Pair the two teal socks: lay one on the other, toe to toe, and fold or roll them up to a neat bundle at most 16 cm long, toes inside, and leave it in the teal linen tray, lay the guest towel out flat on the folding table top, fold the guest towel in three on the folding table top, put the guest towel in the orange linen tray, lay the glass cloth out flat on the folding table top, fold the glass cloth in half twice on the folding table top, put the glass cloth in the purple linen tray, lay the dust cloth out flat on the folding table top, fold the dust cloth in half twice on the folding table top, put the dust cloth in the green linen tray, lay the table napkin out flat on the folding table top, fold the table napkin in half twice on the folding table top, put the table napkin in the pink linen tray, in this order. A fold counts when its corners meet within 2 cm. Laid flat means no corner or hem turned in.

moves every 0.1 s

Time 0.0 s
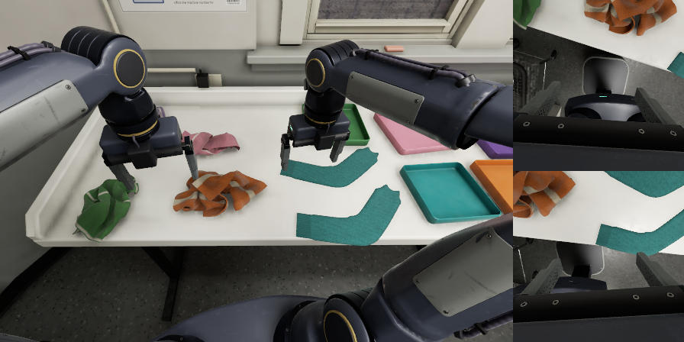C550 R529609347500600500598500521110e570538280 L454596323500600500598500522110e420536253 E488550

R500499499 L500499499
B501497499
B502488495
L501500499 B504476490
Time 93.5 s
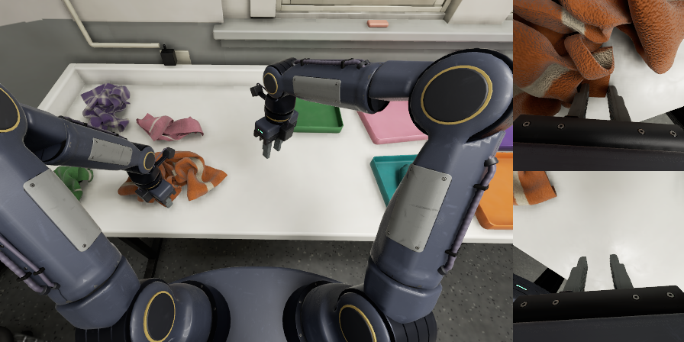C556 R509639359494600494573509568033e559548307 L428672336499600501584502445027e422546296 E500556

hold
L499501500500500500490
hold
L499502500500500500490
R501499499 L499502500500500500496
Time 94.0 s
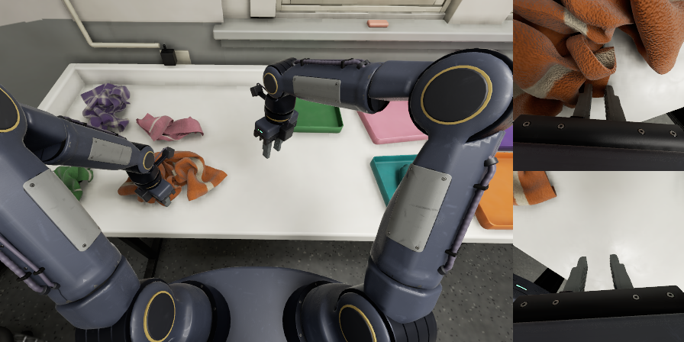C556 R509639359494600494573509568033e559548307 L428672336499600501584502445018e421546296 E500556

L499502500500500500492
L499502500
L499501500500500500497
hold
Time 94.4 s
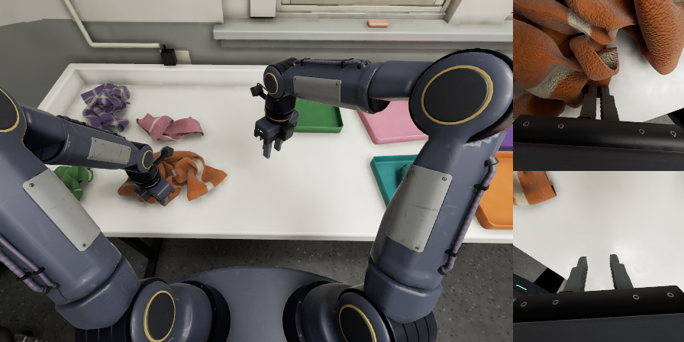C556 R510639359494600494573509568033e559548307 L427672337499600502584502445006e421546296 E500556

L499502499500500500495
L499502500
hold
L499502499
hold
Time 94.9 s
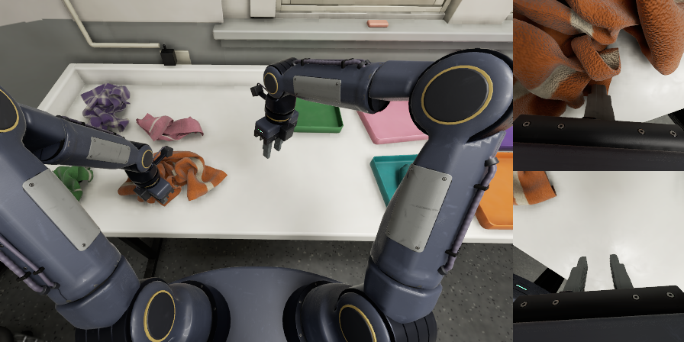C556 R510639359494600494573509568033e559548307 L427672337499600502584502445000e421546296 E500556

hold
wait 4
L500499499500500500514
L501496498500500501524
L501495497501500502500
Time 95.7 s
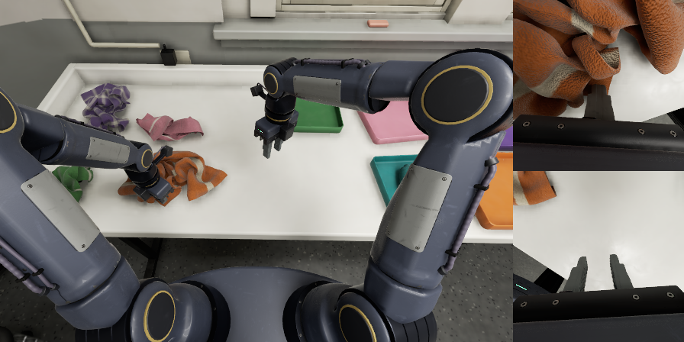C556 R510639359494600494573509568033e560548307 L427671337499600502584502445000e421545295 E500556

L501494497501501504532
L500497498502500504500
L500501499501500503500
L500505499
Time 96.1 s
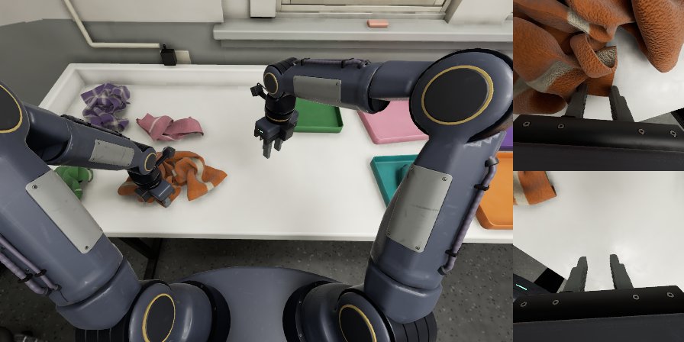C556 R510638359494600494573509568033e559548307 L427670336494600503583507445032e424544295 E500556

L500506499
hold
hold
L500502499
hold
hold
hold
hold
L500501499
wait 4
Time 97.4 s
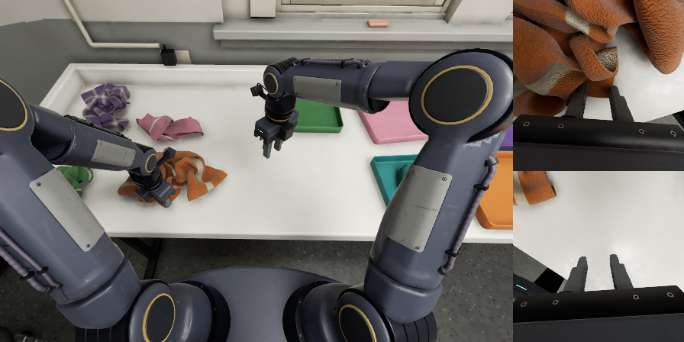C556 R510639359494600494573509568033e559548307 L427671336494600503583507445032e424545296 E500556

L500499498
L501497497
L503497496
L505499496
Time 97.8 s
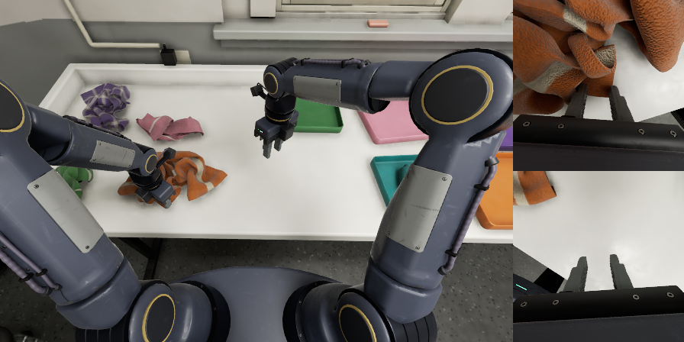C556 R510639359494600494573509568033e560548307 L428671335494600503583507445032e424544295 E500556

L504502497
L502504499
L501503499
L501502499
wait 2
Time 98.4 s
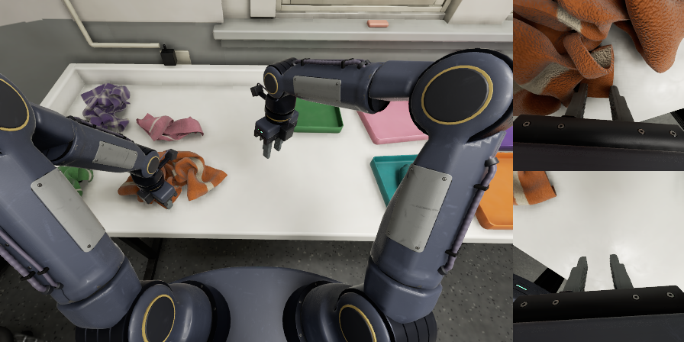C556 R510639359494600494573509568033e559548307 L428671335494600503583507445032e425544296 E500556

hold
hold
L501501499
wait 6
L500502499499500498500
L500502499498500496500
L500501499498500496500
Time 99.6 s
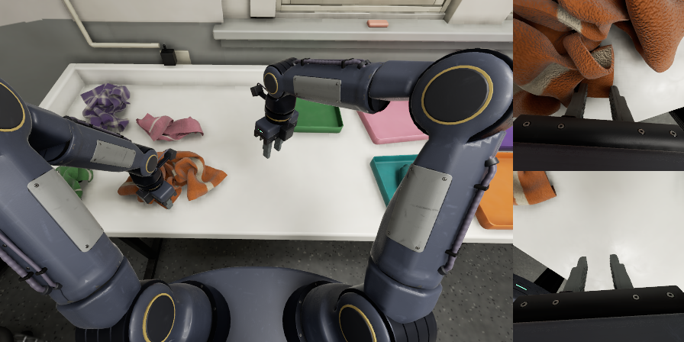C556 R510639359494600494573509568033e559548307 L428672335496600502584504445032e423545295 E500556

L500501499499500497500
L500501499499500498500
L500502499500500499496
L500502500500500500500
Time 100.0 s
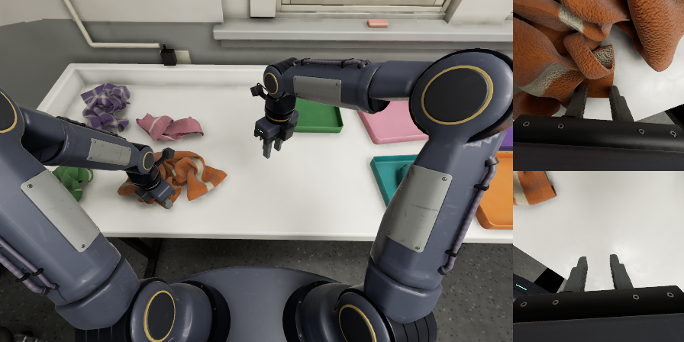C556 R510639359494600494573509568033e559548307 L428672335499600501583501445032e421546295 E500556

hold
hold
hold
L500501499500500500497
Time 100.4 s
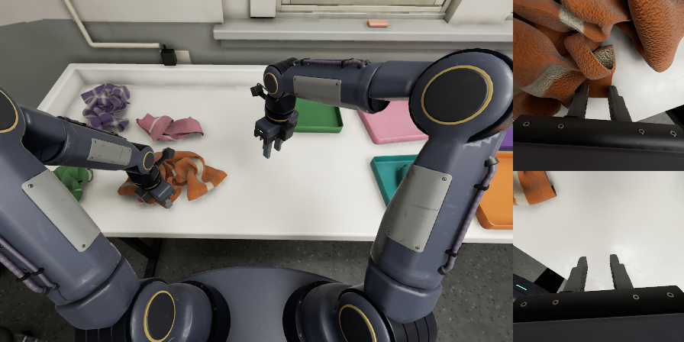C556 R510639359494600494573509568033e559548307 L428672335499600501583501445028e421546295 E500556

hold
L500502499
L500502499500500500497
hold
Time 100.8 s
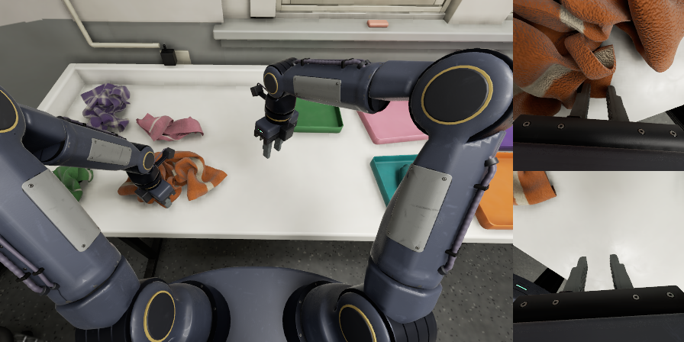C556 R510639359494600494573509568033e559548307 L428672335499600501583501445023e421546295 E500556

L499501499
hold
L499502499500500500495
hold
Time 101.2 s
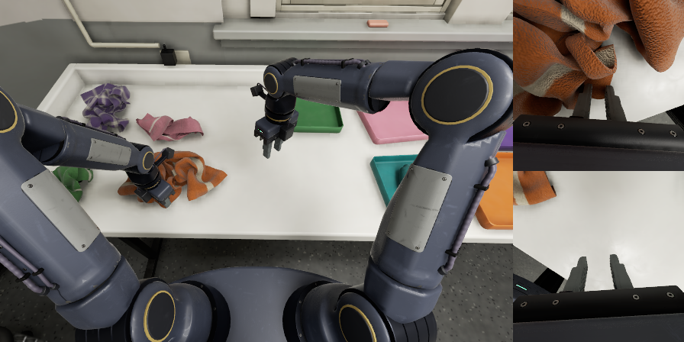C556 R510639359494600494573509568033e559548307 L428672335499600501583501445019e421546295 E500556

hold
hold
L499502499500499500495
L499502500
hold
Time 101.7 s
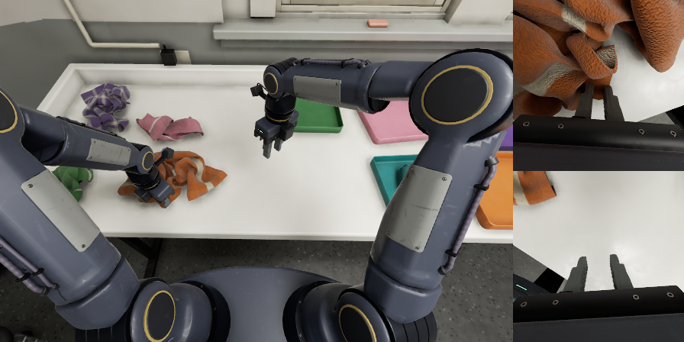C556 R510639359494600494573509568033e559548307 L428672336499600501584501445015e421546295 E500556

hold
L499501499500500500495
L499501500
hold
hold
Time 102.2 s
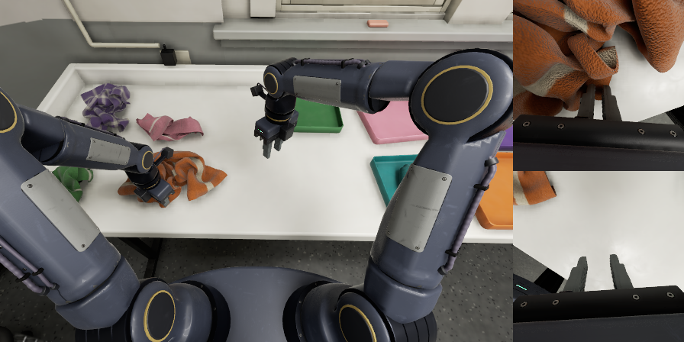C556 R510639359494600494573509568033e559548307 L427672336499600501584501445010e421546295 E500556

L499502499500500500497
hold
hold
hold
L499502500499500500495
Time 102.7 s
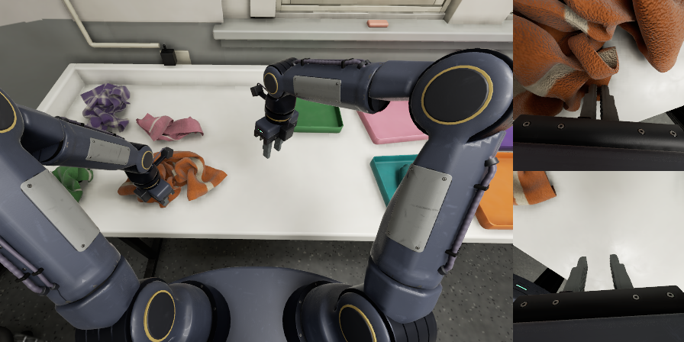C556 R510639359494600494573509568033e559548307 L427672336499600501584501445005e421546295 E500556

hold
L499501500500500500500
hold
L499502499
hold
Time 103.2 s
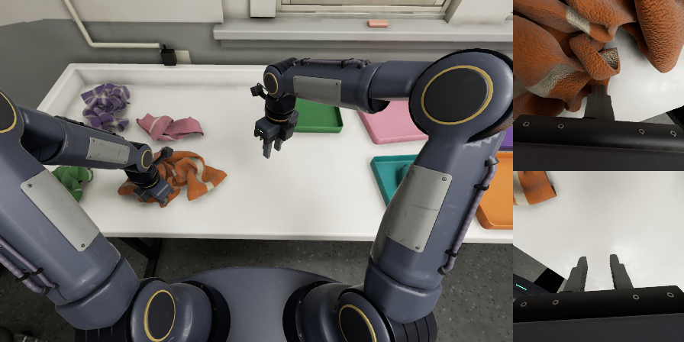C556 R510639359494600494573509568033e559548307 L427672336500600501584501445000e420546295 E500556

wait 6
L500498499
L499494499500501500514
L499491499500503500509
L500490499500506501513
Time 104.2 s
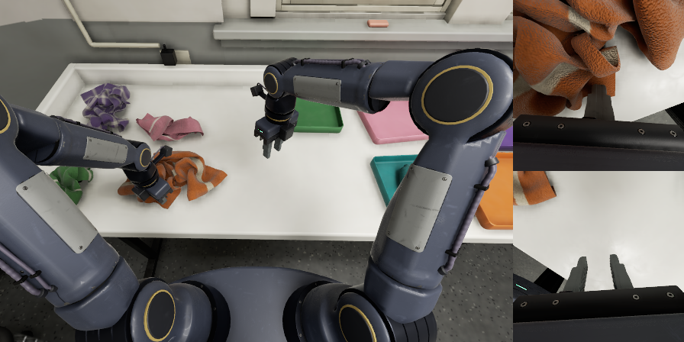C556 R510639359494600494573509568033e560548307 L427670336500600501583501444000e420545293 E500556

L501492499500510501500
L501494499501514500519
L500495499501515500500
L501495499501515500517
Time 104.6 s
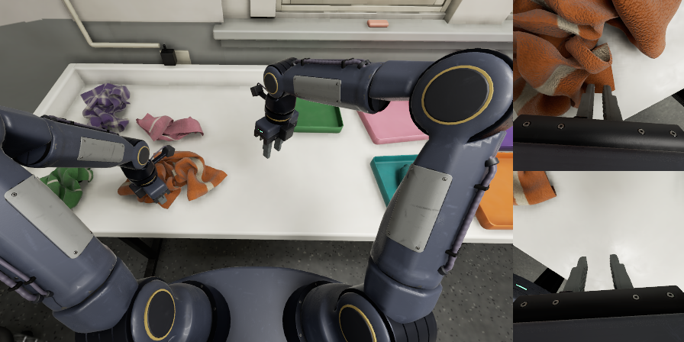C556 R510638359494600494573509568033e560548307 L427667336499600501572502430019e419544291 E500556

L501495499500515501500
L501496499500515501506
L501496500501515500500
L501497500501515500506
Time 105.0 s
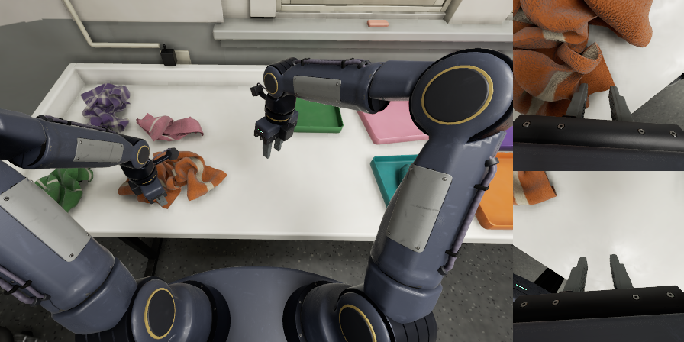C556 R510639359494600494573509568033e560548307 L427666336499600502557502418031e418544289 E500556

L500497499501516500500
L500497499500516501506
L501498499501515501500
L502498499501514500503
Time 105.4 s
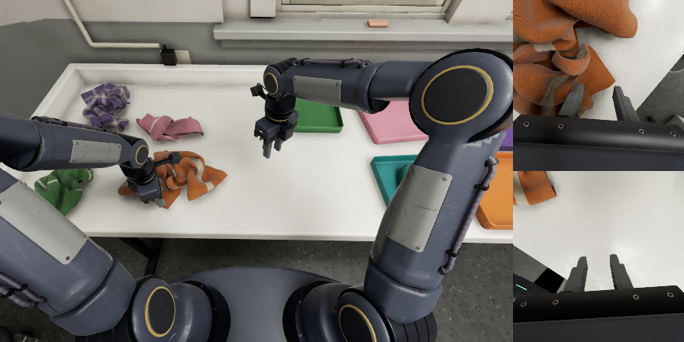C556 R510639359494600494573509568033e560548307 L427665336499600503535504406043e417544288 E500556

L501499499500511500500
L500499499500508500500
hold
hold
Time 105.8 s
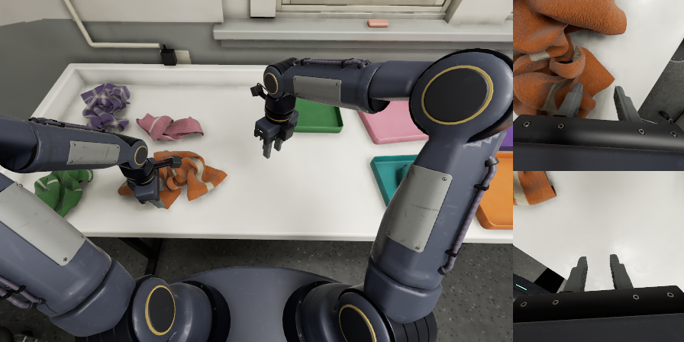C556 R510639359494600494573509568033e560548307 L427665336499600504523504403046e416544287 E500556

hold
L502501498
L504503498
L506505497
L506506496
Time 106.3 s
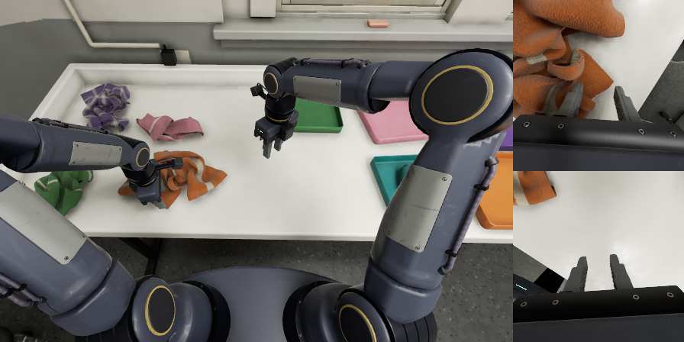C556 R510639359494600494573509568033e560548307 L429666335499600504523504403046e416544288 E500556

L505507496500501500500
L503507497
L502508498
L501508498
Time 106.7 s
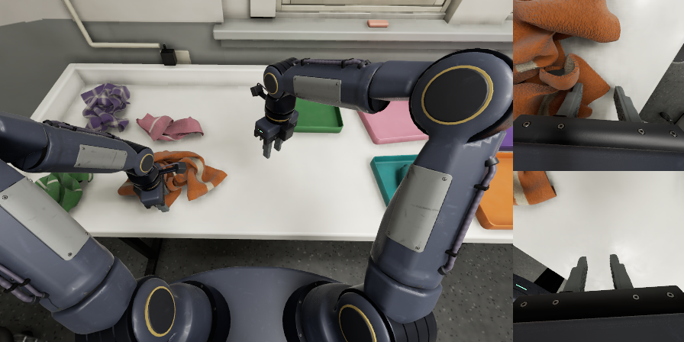C556 R510639359494600494573509568033e560548307 L430669335499600504522504403046e417545291 E500556

L500507499
L500505499
hold
hold
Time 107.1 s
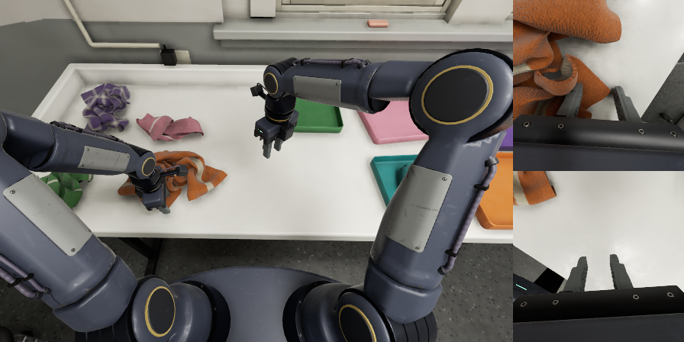C556 R510639359494600494573509568033e560548307 L430672334499600503522504403046e417546293 E500556

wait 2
L500501500
hold
L500501499
L501501499
